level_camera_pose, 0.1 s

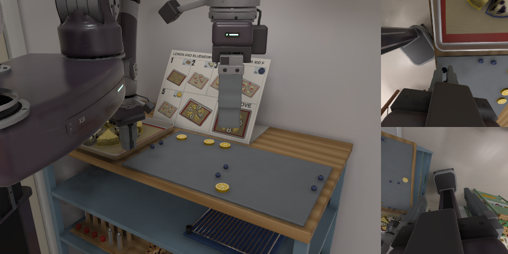R 55 156 467, 0 100 0, -11 0 -99, 94. L -185 416 901, 0 100 -1, 71 1 70, 14. Base. Camera 480, 0 37 93, 100 1 0
R514539367500600500489500401094 L454604475500600499571501570014 B500500500

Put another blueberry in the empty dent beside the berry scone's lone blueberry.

L452604477500600499571501570011
